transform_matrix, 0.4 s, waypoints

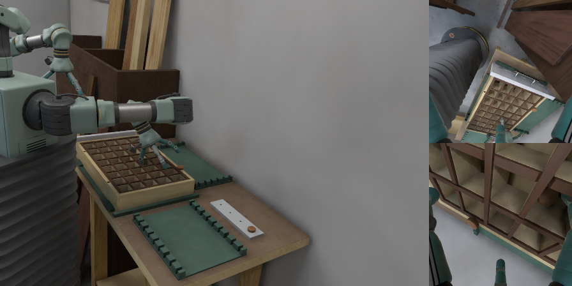R 456 -314 72, 14 -52 -84, 72 64 -27, 142, tips 0 -95 138, 83 48 138, -82 48 139. L 445 210 265, 0 -1 -100, 89 45 0, 142, tips 0 109 127, 95 -55 129, -95 -55 129. Base. Camera -691 -1046 715, 85 38 -37, 44 -89 11
right matrix: -0.678 0.721 0.144 0.456 0.569 0.639 -0.518 -0.314 -0.465 -0.269 -0.843 0.072; gripper: 0.142; thumb: 0.000 -0.095 0.138; index: 0.083 0.048 0.138; middle: -0.082 0.048 0.139
left matrix: -0.448 0.894 0.000 0.445 0.894 0.448 -0.005 0.210 -0.005 -0.002 -1.000 0.265; gripper: 0.142; thumb: 0.000 0.109 0.127; index: 0.095 -0.055 0.129; middle: -0.095 -0.055 0.129
base: 0.000 0.000 0.000

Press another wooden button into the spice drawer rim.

right matrix: -0.682 0.718 0.138 0.455 0.577 0.644 -0.502 -0.315 -0.450 -0.263 -0.854 0.062; index: 0.082 0.048 0.139
left matrix: -0.448 0.894 0.001 0.445 0.894 0.448 -0.005 0.210 -0.005 -0.002 -1.000 0.265; index: 0.096 -0.055 0.128; middle: -0.096 -0.055 0.128
